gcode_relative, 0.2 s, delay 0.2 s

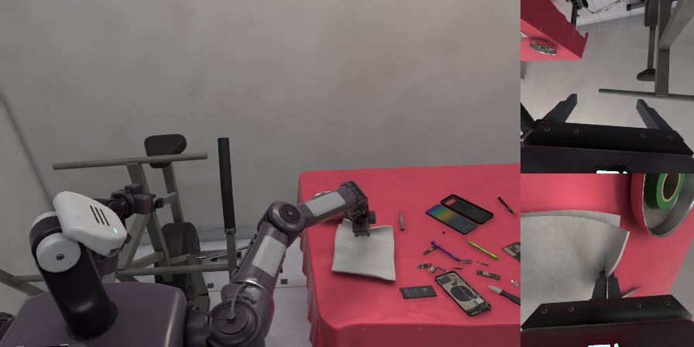R 684 -605 28, 44 -32 -84, 86 -12 49, 3. L 575 41 302, 87 -32 -37, 34 94 0, 110. Camera -370 -326 940, 85 5 -53, 0 -100 -9

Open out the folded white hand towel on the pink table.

T1 G91 G1 X-4.5 Y-0.5 Z15.3 A0.0 B0.0 C0.0 S0.7
